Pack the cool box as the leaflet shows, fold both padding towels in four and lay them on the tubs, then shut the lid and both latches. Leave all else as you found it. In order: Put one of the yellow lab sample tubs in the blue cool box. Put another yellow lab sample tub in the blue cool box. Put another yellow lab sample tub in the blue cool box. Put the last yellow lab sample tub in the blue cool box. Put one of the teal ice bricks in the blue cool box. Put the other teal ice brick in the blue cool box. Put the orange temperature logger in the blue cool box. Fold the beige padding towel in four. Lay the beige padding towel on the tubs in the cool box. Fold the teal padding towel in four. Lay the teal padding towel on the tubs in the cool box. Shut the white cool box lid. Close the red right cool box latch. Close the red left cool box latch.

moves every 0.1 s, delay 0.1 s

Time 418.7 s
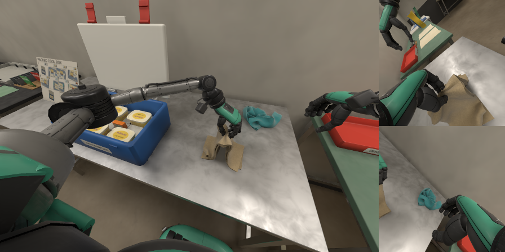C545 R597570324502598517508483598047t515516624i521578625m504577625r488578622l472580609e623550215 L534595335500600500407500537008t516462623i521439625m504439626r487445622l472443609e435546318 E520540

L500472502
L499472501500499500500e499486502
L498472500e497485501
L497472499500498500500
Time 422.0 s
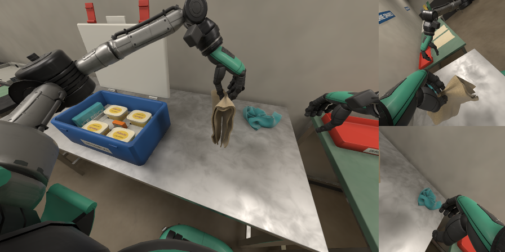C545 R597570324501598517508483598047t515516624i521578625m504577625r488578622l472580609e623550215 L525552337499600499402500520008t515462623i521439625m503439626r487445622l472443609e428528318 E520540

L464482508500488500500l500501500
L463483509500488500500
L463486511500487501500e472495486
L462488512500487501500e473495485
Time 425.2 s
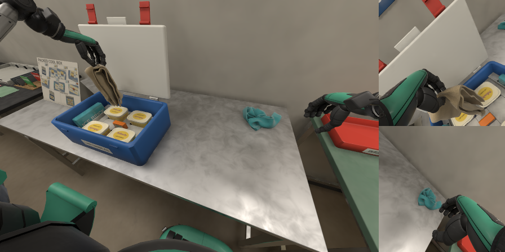C545 R597571325502598517508483598047t515516624i521578625m504577625r488578622l472580609e623550215 L402545389504600504453505412007t508463623i521442625m504439626r487444623l472444609e388529290 E520540

L479522519502489500500
L487528514502493500500
L494528508
L497522504501498500500
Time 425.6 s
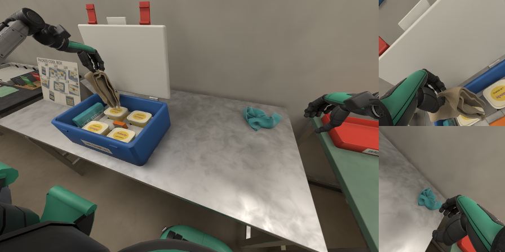C545 R597571325502598517508483598047t515516624i521578625m504577625r488578622l472580609e623550215 L394555397504600506465507407007t507463623i521442624m504439626r487444623l472444609e390530292 E520540

L499512502
L500504500
hold
hold
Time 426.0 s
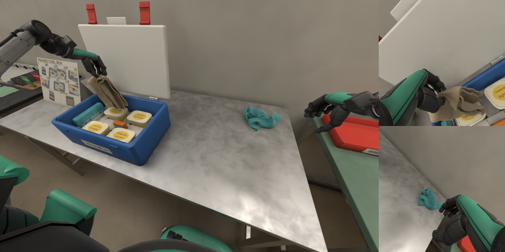C545 R597571325502598517508483598047t515516624i521578625m504577625r488578622l472580609e623550215 L394560397504600507466508406007t507463623i521442624m504439626r487444623l472444609e389532291 E520540

hold
hold
hold
hold
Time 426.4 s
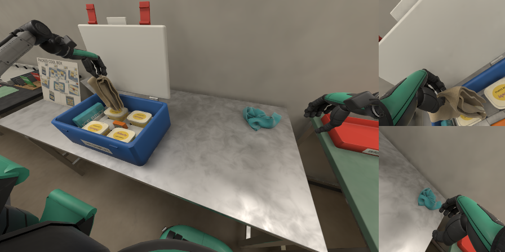C545 R597571325502598517508483598047t515516624i521578625m504577625r488578622l472580609e623550215 L394560397504600507466508406007t507463623i521442624m504439626r487444623l472444609e389532291 E520540

hold
hold
hold
hold
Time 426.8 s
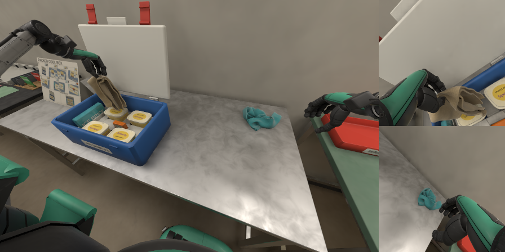C545 R597571325502598517508483598047t515516624i521578625m504577625r488578622l472580609e623550215 L394560397504600507466508406007t507463623i521442624m504439626r487444623l472444609e389532291 E520540

hold
L500500500
hold
hold
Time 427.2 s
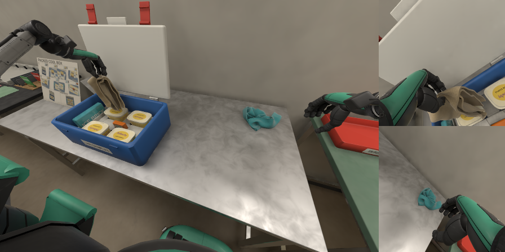C545 R597571325502598517508483598047t515516624i521578625m504577625r488578622l472580609e623550215 L394560397504600507466508406007t507463623i521442624m504439626r487444623l472444609e389532291 E520540

hold
hold
hold
hold
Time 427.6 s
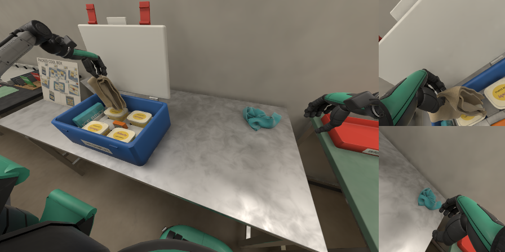C545 R597571325502598517508483598047t515516624i521578625m504577625r488578622l472580609e623550215 L394560397504600507466508406007t507463623i521442624m504439626r487444623l472444609e389532291 E520540

hold
hold
hold
L501500503502499500500
L502501507504498499500
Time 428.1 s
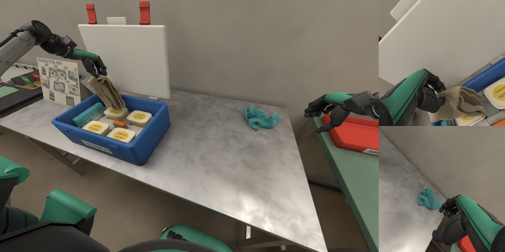C545 R597571325502598517508483598047t515516624i521578625m504577625r488578622l472580609e623550215 L394560397504600507466508406007t507463623i521442624m504439626r487444623l472444609e389532291 E520540

L503503512507497498500
L503506514509496497500m501511496
L502511509510496497500
L500515501508496497500
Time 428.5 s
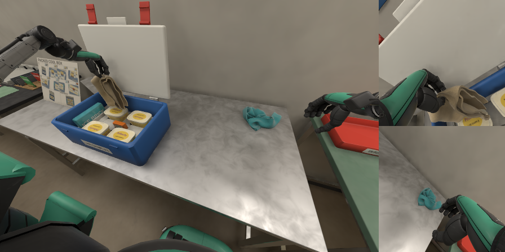C545 R597571325502598517508483598047t515516624i521578625m504577625r488578622l472580609e623550215 L395561402506599516470517406007t507462623i521442625m504439626r487444623l472444609e389533290 E520540

L498517496505497498500
L497518493
L498518491
L497516490501500500500t510477491
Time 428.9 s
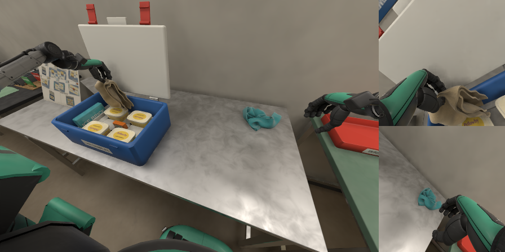C545 R597570325502598517508483598047t515516624i521578625m504577625r488578622l472580609e623550215 L395568402507597524474525407007t508462623i521442625m504438627r487444623l472444609e385534285 E520540

L497515489
L496515488501500499500
L496514487
L495514486
